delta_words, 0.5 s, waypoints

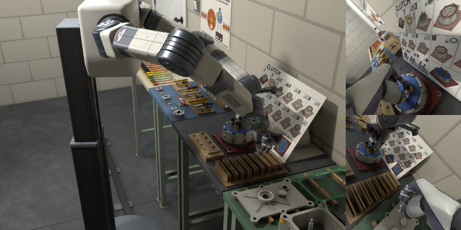R 292 725 1111, 0 100 0, 72 0 69, 10, tips 15 34 124, 23 59 125, 6 59 126, -10 40 66, -21 39 59. L 282 766 1415, 1 100 1, 2 1 -100, 3, tips 15 -33 124, 16 -59 126, 7 -43 74, -10 -40 66, -21 -39 59. Base. Camera 1746, -1 46 89, 100 2 0

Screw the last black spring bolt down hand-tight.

R away 1t501500500r500500500l501500499 L right 1 cw 41 tipleft 1 close 3t502482493i504523491m500500497r500500497l501500498 B500500500
